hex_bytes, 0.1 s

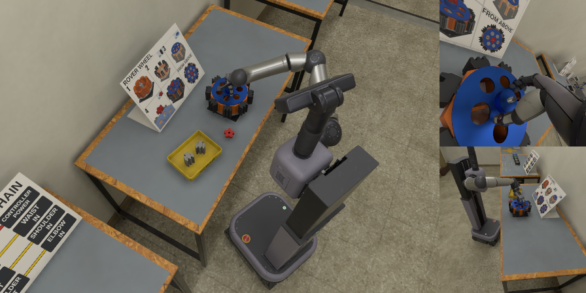R 54 1183 990, 0 100 0, -20 0 98, 62, tips 12 2 105, 20 76 106, 6 76 106, -8 34 53. Base. Camera 2104, 1 87 50, 100 -1 0

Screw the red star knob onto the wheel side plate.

8008017BF8008008001EC7FE7DA8007FA8318007FA82A800800800800800800800
